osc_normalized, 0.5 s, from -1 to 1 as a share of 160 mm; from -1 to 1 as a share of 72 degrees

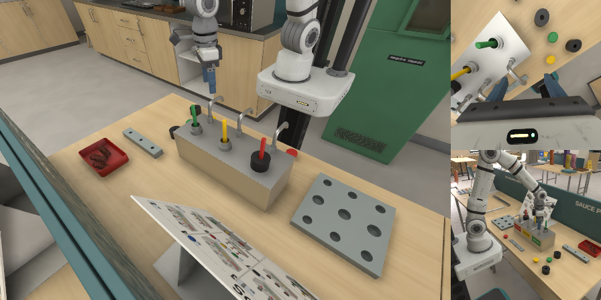R 445 -124 245, 0 2 -100, -56 -83 -1, 76. Base. Camera 903 322 556, -55 -46 -70, -63 78 -2

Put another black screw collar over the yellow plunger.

[-0.266, -0.554, -0.344, -0.003, -0.001, 0.211, -0.39, 0.000, 0.000, 0.000]
